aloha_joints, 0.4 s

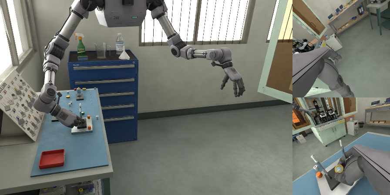R joints -7 37 66 98 -70 -43, 290 -379 48, -33 63 -70, 92 38 -10, 12, tips 16 28 124, 22 65 125, 5 45 63, -12 43 56, -28 40 51. L joints 21 21 78 22 -63 -5, 593 425 198, 0 0 -100, -100 0 0, 96, tips 15 12 123, 26 -105 124, 5 -106 125, -16 -106 122, -40 -102 103. Torso joints 707. Base. Camera 1429 -627 703, -79 46 -41, 49 87 3
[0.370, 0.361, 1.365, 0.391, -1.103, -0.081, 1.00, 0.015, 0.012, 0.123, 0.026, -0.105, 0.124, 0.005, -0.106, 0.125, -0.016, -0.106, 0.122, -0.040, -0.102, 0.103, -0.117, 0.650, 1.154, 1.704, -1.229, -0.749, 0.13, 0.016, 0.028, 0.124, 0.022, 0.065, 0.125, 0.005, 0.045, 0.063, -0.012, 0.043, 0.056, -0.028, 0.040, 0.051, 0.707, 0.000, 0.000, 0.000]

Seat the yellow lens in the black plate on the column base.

[0.369, 0.361, 1.366, 0.391, -1.103, -0.081, 1.00, 0.015, 0.012, 0.123, 0.026, -0.105, 0.124, 0.005, -0.106, 0.125, -0.016, -0.106, 0.122, -0.040, -0.102, 0.103, -0.118, 0.652, 1.152, 1.708, -1.228, -0.751, 0.12, 0.016, 0.027, 0.124, 0.022, 0.066, 0.125, 0.005, 0.044, 0.063, -0.012, 0.043, 0.057, -0.028, 0.040, 0.051, 0.707, 0.000, 0.000, 0.000]
